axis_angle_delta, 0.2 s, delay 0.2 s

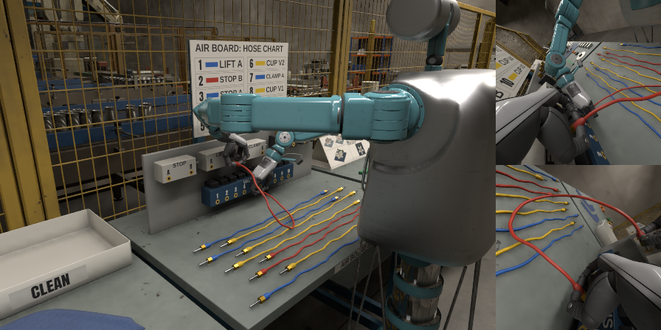R 558 65 50, 23 0 -97, -1 100 0, 2, tips 18 34 106, 19 58 107, 6 46 63. L 559 174 178, 2 0 -100, 0 100 0, 2, tips 19 -34 106, 20 -58 107, 6 -45 63. Base. Camera -265 934 541, 68 -67 -30, -70 -71 0

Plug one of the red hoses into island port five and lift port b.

right position: 0.1 0.0 0.0; gripper: 0.5; thumb: 0.0 -0.3 0.1; index: -0.1 0.2 0.0; middle: 0.0 0.0 0.0
left position: 0.1 0.0 0.0; gripper: 0.5; thumb: 0.0 0.3 0.1; index: -0.1 -0.2 0.0; middle: 0.0 0.0 0.0
base: 0.0 0.0 0.0
